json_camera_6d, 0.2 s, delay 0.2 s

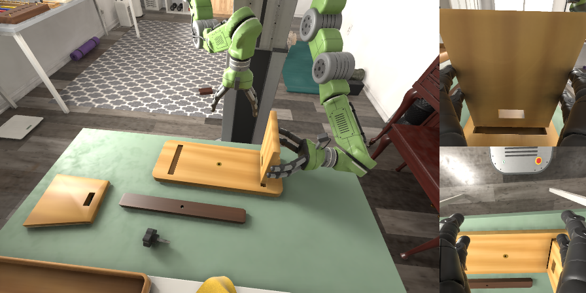R 52 -136 710, -4 67 74, 99 13 -6, 126, tips 18 -74 147, 18 74 147, -18 74 147, -18 -74 147. L 154 12 608, -99 -12 5, 12 -73 67, 126, tips 18 80 143, 18 -80 143, -18 -76 145, -18 76 145. Base. Camera 572, 4 -67 -74
{"right": {"position": [0.052, -0.136, 0.710], "rotation": [0.135, -0.733, 0.667, 0.990, 0.126, -0.061], "gripper": 0.126, "thumb": [0.018, -0.074, 0.147], "index": [0.018, 0.074, 0.147], "middle": [-0.018, 0.074, 0.147], "ring": [-0.018, -0.074, 0.147]}, "left": {"position": [0.154, 0.012, 0.608], "rotation": [0.042, -0.670, -0.741, 0.124, -0.733, 0.669], "gripper": 0.126, "thumb": [0.018, 0.080, 0.143], "index": [0.018, -0.080, 0.143], "middle": [-0.018, -0.076, 0.145], "ring": [-0.018, 0.076, 0.145]}, "base": [0.000, 0.000, 0.000]}

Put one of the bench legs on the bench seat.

{"right": {"position": [0.052, -0.136, 0.710], "rotation": [0.135, -0.733, 0.666, 0.990, 0.127, -0.061], "gripper": 0.126, "thumb": [0.018, -0.074, 0.147], "index": [0.018, 0.074, 0.147], "middle": [-0.018, 0.074, 0.147], "ring": [-0.018, -0.074, 0.147]}, "left": {"position": [0.155, 0.014, 0.610], "rotation": [0.041, -0.670, -0.741, 0.124, -0.733, 0.669], "gripper": 0.126, "thumb": [0.018, 0.045, 0.151], "index": [0.018, -0.024, 0.151], "middle": [-0.018, -0.019, 0.151], "ring": [-0.018, 0.017, 0.150]}, "base": [0.000, 0.000, 0.000]}
